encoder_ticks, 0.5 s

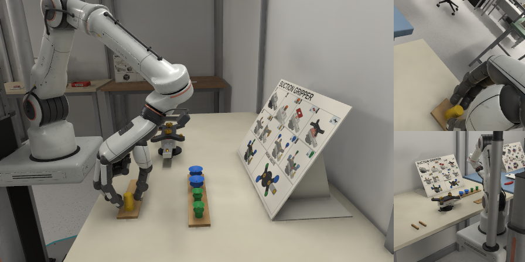R joints 34 26 96 -60 99 106, 406 -378 895, 0 0 -100, -94 -34 0, 24, tips 21 44 177, 33 89 178, 8 91 178, -14 58 93, -30 56 85. Torso joints 455. Base. Camera 559 -977 1253, 3 95 -31, 100 -4 -2
2435,2348,3144,1369,3176,3256,24,21,44,177,33,89,178,8,91,178,-14,58,93,-30,56,85,455,0,0,2048

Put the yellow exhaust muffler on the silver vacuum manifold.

2435,2348,3143,1369,3176,3256,9,21,51,176,33,81,178,9,83,178,-14,57,93,-30,56,85,455,0,0,2048
